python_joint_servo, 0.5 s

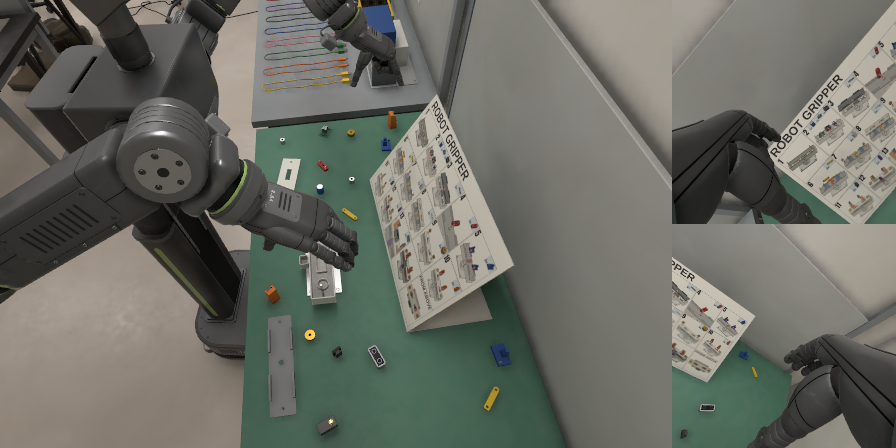R joints 17 116 12 108 -69 74 -158, 414 -390 513, 0 0 -100, 100 0 0, 81, tips 13 -10 103, 18 89 104, 3 90 105, -11 90 102, -24 88 86. L joints 134 32 -115 112 88 -68 80, 502 74 404, 0 0 -100, -100 0 0, 61, tips 13 10 103, 13 -89 104, 5 -37 63, -8 -33 59, -18 -33 51. Torso joints 799. Base. Camera 488 -625 912, -9 55 -83, 100 6 -7
right.servo_j([0.302, 2.028, 0.209, 1.882, -1.199, 1.293, -2.756])
right.gripper.move(0.081)
right.move_thumb(0.013, -0.010, 0.103)
right.move_index(0.018, 0.089, 0.104)
right.move_middle(0.003, 0.090, 0.105)
right.move_ring(-0.011, 0.090, 0.102)
right.move_little(-0.024, 0.088, 0.086)
left.servo_j([2.340, 0.553, -2.000, 1.961, 1.530, -1.195, 1.392])
left.gripper.move(0.061)
left.move_thumb(0.013, 0.010, 0.103)
left.move_index(0.013, -0.089, 0.104)
left.move_middle(0.005, -0.037, 0.063)
left.move_ring(-0.008, -0.033, 0.059)
left.move_little(-0.018, -0.033, 0.051)
torso.move(0.799)
base.move(0.000, 0.000, 0.000)

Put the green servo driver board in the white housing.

right.servo_j([0.301, 2.031, 0.212, 1.884, -1.198, 1.292, -2.753])
left.servo_j([2.371, 0.865, -2.029, 2.177, 1.488, -1.144, 1.200])
left.gripper.move(0.029)
left.move_thumb(0.013, -0.011, 0.104)
left.move_index(0.013, -0.066, 0.105)
left.move_middle(0.005, -0.036, 0.062)
left.move_ring(-0.008, -0.033, 0.056)
left.move_little(-0.018, -0.033, 0.050)
